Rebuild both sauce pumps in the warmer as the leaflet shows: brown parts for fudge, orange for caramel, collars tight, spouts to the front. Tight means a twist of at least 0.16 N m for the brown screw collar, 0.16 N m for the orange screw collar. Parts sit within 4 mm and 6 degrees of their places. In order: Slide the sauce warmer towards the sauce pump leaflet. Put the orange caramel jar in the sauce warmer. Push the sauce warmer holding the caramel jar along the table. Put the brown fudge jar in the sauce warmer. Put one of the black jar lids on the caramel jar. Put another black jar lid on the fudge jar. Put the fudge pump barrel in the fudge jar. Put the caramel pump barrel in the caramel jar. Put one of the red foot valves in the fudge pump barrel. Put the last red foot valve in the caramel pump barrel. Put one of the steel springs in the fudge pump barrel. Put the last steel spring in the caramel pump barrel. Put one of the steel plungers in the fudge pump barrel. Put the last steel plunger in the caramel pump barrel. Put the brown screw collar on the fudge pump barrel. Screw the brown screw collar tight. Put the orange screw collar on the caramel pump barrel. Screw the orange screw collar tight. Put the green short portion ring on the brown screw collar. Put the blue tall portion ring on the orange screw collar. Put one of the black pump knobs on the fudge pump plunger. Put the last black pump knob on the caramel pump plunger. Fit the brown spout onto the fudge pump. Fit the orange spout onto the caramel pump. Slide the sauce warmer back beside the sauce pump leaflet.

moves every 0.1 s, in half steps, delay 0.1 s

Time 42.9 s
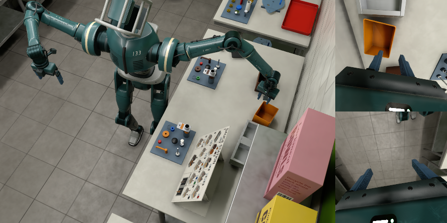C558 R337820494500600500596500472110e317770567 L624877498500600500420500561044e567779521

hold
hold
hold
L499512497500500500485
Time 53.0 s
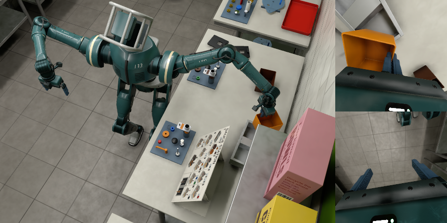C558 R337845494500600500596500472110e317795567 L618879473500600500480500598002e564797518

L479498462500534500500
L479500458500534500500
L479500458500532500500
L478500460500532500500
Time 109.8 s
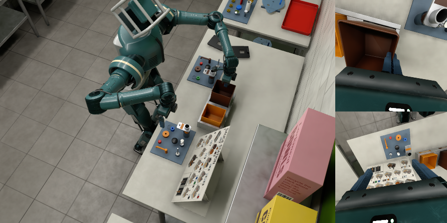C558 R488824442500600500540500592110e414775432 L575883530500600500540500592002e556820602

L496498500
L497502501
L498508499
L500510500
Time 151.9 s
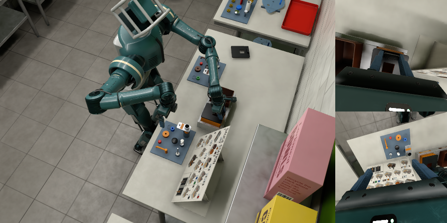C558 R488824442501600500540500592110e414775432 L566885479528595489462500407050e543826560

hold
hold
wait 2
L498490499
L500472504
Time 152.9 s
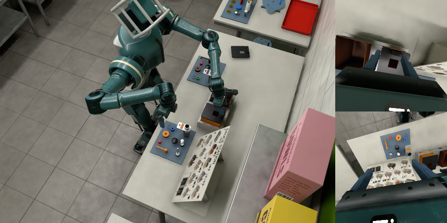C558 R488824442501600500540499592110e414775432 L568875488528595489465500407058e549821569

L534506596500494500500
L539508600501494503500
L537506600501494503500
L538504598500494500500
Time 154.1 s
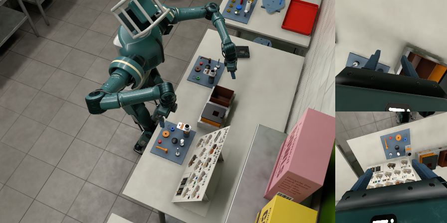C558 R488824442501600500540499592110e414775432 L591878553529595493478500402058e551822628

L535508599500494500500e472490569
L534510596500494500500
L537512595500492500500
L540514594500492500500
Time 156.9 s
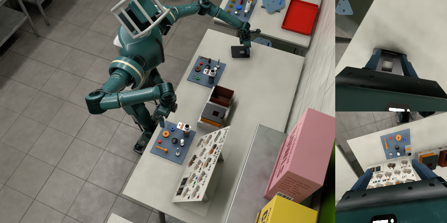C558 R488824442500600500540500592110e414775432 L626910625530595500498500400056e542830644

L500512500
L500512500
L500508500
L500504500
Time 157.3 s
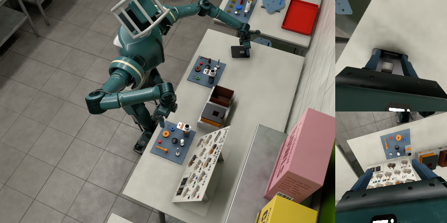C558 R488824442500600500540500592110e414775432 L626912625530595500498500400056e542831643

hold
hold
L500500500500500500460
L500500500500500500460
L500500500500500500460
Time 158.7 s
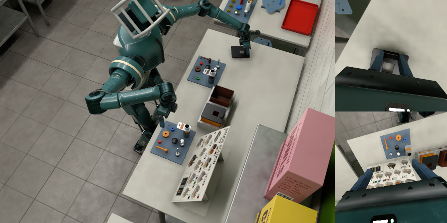C558 R488824442500600500540500592110e414775432 L626912625530595500498500400039e542831643

L498470495
L496444491
L494426486500502500500
L486430466499508502500
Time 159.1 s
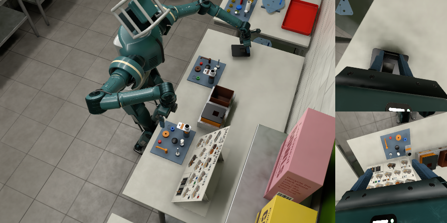C558 R488824442500600500540500592110e414775432 L625904623531595500498501400039e541827647

L479444444499514502500
L473456430500518500500
L472462423500520500500
L471466420500518500500
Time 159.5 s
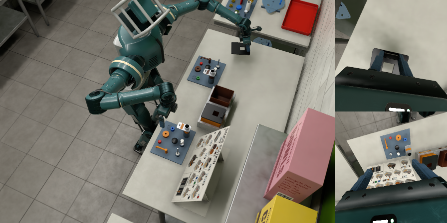C558 R488824442500600500540500592110e414775432 L620892611530595497487501401039e540823649

L470468418500518500500e510486489
L469468419499520502500
L467468418499520502500
L466470417500520500500
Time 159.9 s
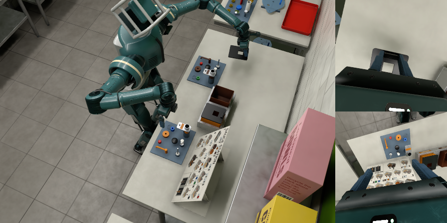C558 R488824442500600500540500592110e414775432 L613885593529595492472500404039e542821646

L465472419500520500500
L465476419500514500500
L467482418499508502500
L467488418
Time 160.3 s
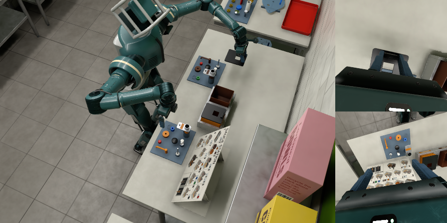C558 R488824442500600500540500592110e414775432 L606879575529595489461501408039e546820640

L467494416e524496454
L467498416
L463500418
L461500417
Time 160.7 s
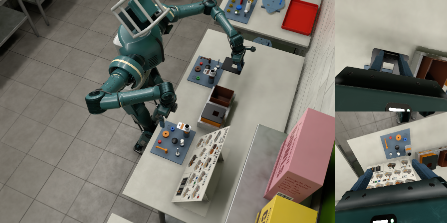C558 R488824442500600500540500592110e414774431 L598878556528595488460500408039e551821629

L465498419
L466496417
L465498419
L464500417e513498430
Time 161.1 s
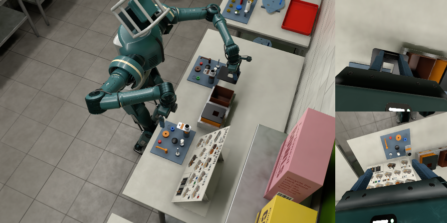C558 R488824442500600500540500592110e414774431 L590878538528595488460500408039e555822615

L467500416
L471506420
L474514428
L482516448
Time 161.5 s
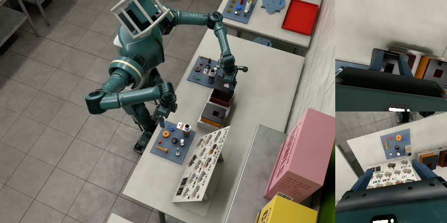C558 R488824442500600500540500592110e414775432 L583879520528595488460500408039e556823599

L490512466
L495508484
hold
hold
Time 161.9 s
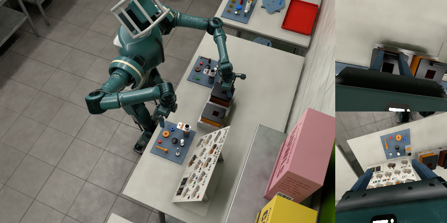C558 R488824442500600500540500592110e414775432 L581881514528595488460500408039e555824594

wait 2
L498502499
L497506496
L497510496
L498510499
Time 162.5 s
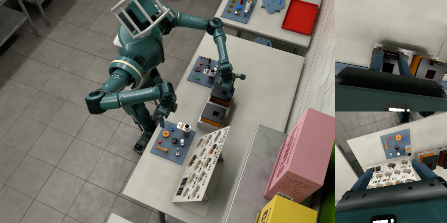C558 R488824442500600500540500592110e414775432 L581882513528595488460500408039e555824594

L500510500
L502510501
L500512500
L500514500
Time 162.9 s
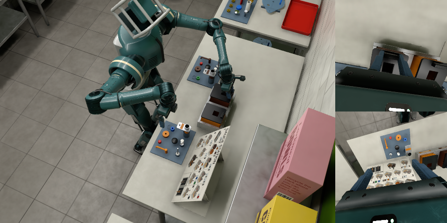C558 R488824442501600500540500592110e414775432 L581884513527596489460500408039e555825594

L500514500
hold
L500498500
hold
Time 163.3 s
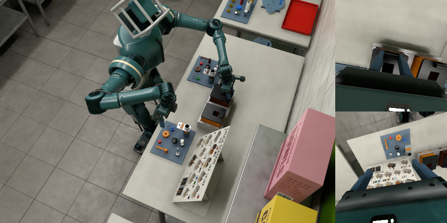C558 R488824442501600500540500592110e414775432 L581885513527596489460500408039e555826594

L502498501500500500500
hold
hold
hold
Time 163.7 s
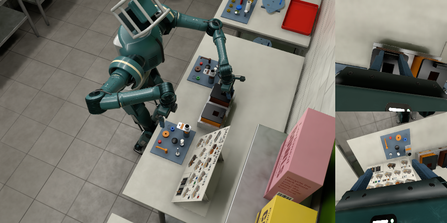C558 R488824442500600500540499592110e414775432 L581885513527596488460500408039e555825594

L503500499499500497500
L504500500
L504502500500500500500
hold
hold
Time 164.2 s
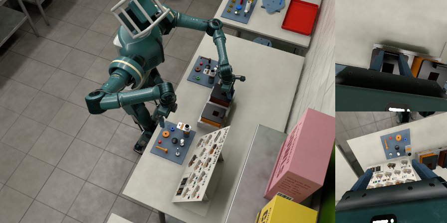C558 R488824442500600500540500592110e414775432 L582885513528595488460500408039e555826594

hold
L499500502500500500519
hold
L500500500
hold
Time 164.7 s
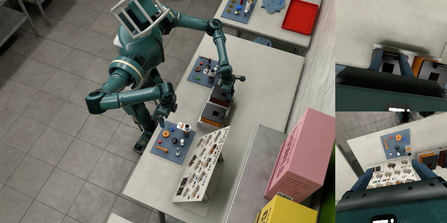C558 R488824442500600500540500592110e414775432 L581885513528595488460500408053e555826594

hold
hold
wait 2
L499488502
L496474503500500500496
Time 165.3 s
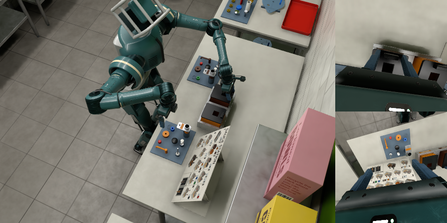C558 R488824442500600500540500592110e414775432 L581884513528595488460500408058e555825594

L493458514501500503500
L485450530502500505500
L476466553505500512500
L468488567509500518500
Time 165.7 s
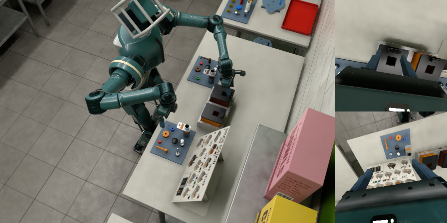C558 R488824442501600500540499592110e414775432 L578875520524597490460500408054e556821600

L465500574510500521500
L463504578509500522500
L462504579507500522500
L463506578508500520500
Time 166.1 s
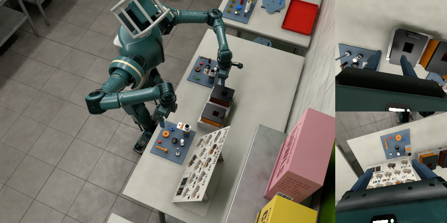C558 R488824442500600500540499592110e414775432 L570875537509600496460499408054e555821613

L461512577508500515500
L461516572505502512500
L461520568
L462522561
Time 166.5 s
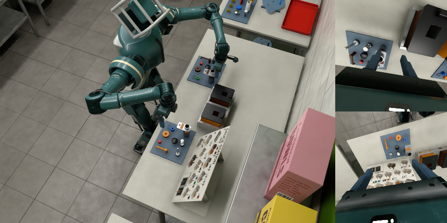C558 R488824442501600500540499592110e414775432 L562878553501600499459499409054e551823628

L470520545
L484512528
L492506512
L498502504
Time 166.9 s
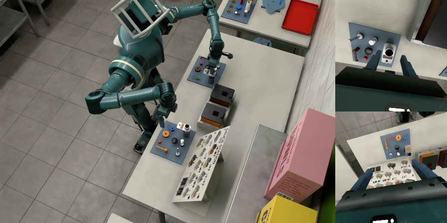C558 R488824442501600500540499592110e414775432 L557881560500600499459500409054e548823635

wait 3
R498500499500502500500
R497502496500506500500
R497506492501512498500
R495508488501520498500
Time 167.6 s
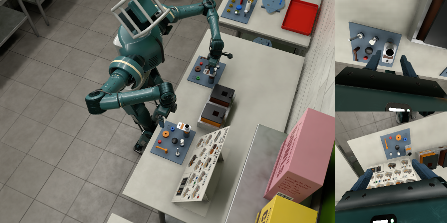C558 R487824442501600500543499590110e413776431 L557881560500600500459500409054e548823634

R492510485504526497500
R491512482504532497500
R490516479504538497500e481518497
R488520480505544498500
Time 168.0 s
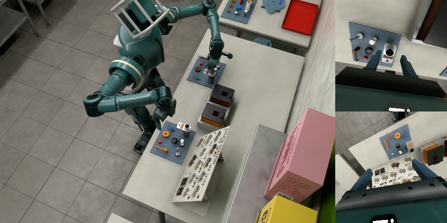C558 R486827438503600502561496579110e409780430 L557881560500600499459500409054e548823634

R486524479507548499500
R487528478508552497500
R490532479508556497500e480536495
R493536483509558500500
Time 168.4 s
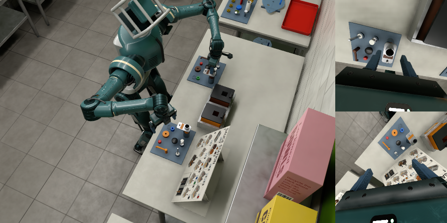C558 R483832433507600506586491550110e405788429 L557881560500600499459500409054e548823635

R493540487513562502500e487542491
R497544492514564503500e490550488
R502550496514564503500e496552489
R506552501515564505500e501554489
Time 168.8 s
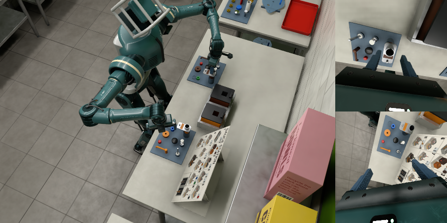C558 R482842431510599513599490503110e402798427 L557881560500600499459500409054e548823634

R512552506516564508500e508554488
R518552514515562510500e514554489
R523552521514562512500 Le503496499
R528550525513560513500e526550489
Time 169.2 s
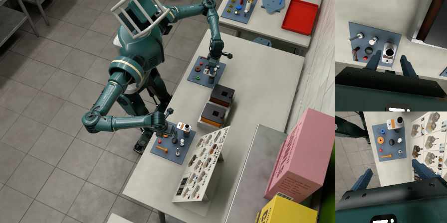C558 R485854433511598519590499456110e406811424 L557882560500600500459500409054e549823634

R530548529513556513500e532538489 Le500496500
R534548535512556515500e537536489
R540542540510556516500e546538490
R540538540507552517500e549530491
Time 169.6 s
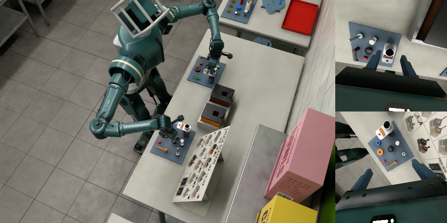C558 R493864440509597524562513423110e414819422 L557881560500600499459500409054e548822634

R537536541503548517500e551524492
R536530543501546516500e553518493
R536526540499544515500e552512495
R533522537497542514500e552506495
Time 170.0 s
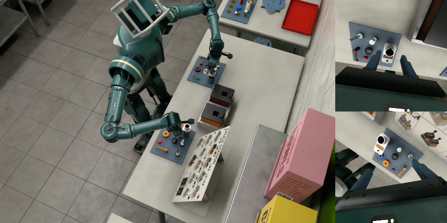C558 R501871449506597523528521406110e426824420 L557882560500600500459500409054e548822634

R529520535494538512500e553502498
R526518533492536512500e552498499
R524514528490534511500e549492500
R522512522489532508500e547492501
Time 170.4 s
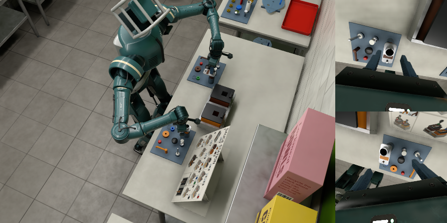C558 R507876457502599517498517401110e437823420 L557881560500600499459500409054e548823634

R521510520488530505500e541488503
R518508518488528505500e538486504
R513508513489524504500e534484504
R511508510490522502500
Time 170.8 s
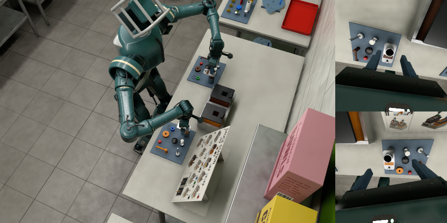C558 R512878461500600508476508403110e446820421 L557881560500600500459500409054e548823634

R510504507490518502500e523488503
R509502505493514501500
R505502503494512499500e514488503
R504502502496508500500
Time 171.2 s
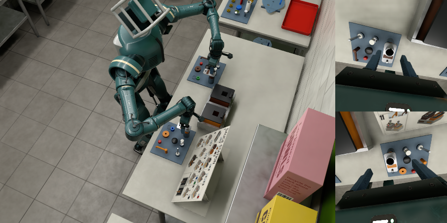C558 R514879462500600502463501407110e450818421 L557881560500600500459500409054e548822634

R504500502497504501500
hold
hold
R498500499500500500460 L500500500500500500494
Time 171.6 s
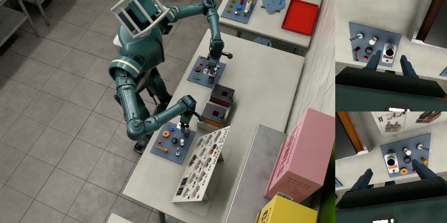C558 R514879462499600500460499408110e451818422 L557881560500600500459500409054e548822634

R500504500500500500460 L499504502
R500508500500500500460 L501508503
R500510500500500500460 L501508503
R500512500500500500460 L501508503
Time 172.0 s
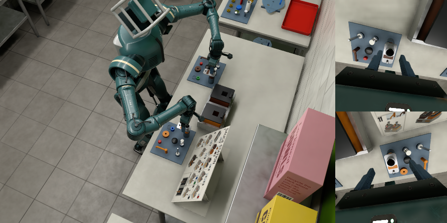C558 R514880462499600500460499408087e451819422 L557883560500600500459500409048e548823635

R500512500500500500466 L501510503
R503510499 L501510503
R503510499 L499508502
R500512500 L499508502
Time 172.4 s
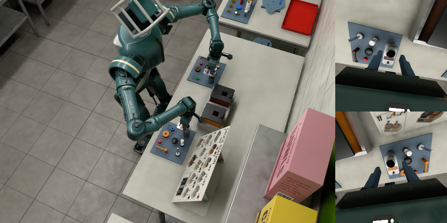C558 R514883462499600500460499408051e452820422 L557885561500600500459500409048e548824635

R500512500 L499508502
R502512501 L499508502
R502512501 L500508500
R500512500 L502508501501498498500
